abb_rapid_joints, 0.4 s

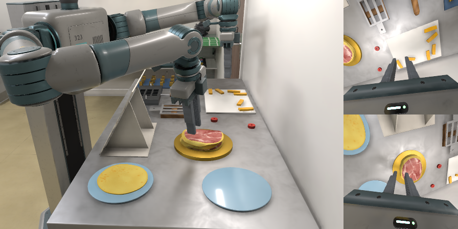R joints 92 39 -86 101 -81 82 -118, 616 -138 106, 0 25 -97, 0 97 25, 28. L joints 102 48 -90 107 -83 94 -108, 588 265 153, 5 1 -100, -21 98 0, 31. Torso joints 657. Camera 913 -831 478, -43 81 -41, 89 46 -2
T_ROB_R: MoveAbsJ [92.2,38.8,-86.0,100.6,-80.9,82.1,-118.2], vmax, fine, tool0;
T_ROB_R: g_MoveTo 27.7;
T_ROB_L: MoveAbsJ [101.6,48.0,-90.2,107.5,-83.0,94.5,-108.0], vmax, fine, tool0;
T_ROB_L: g_MoveTo 31.3;
Set_torso [657.2];

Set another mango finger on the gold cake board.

T_ROB_R: MoveAbsJ [92.6,40.0,-86.1,101.0,-80.8,83.0,-118.8], vmax, fine, tool0;
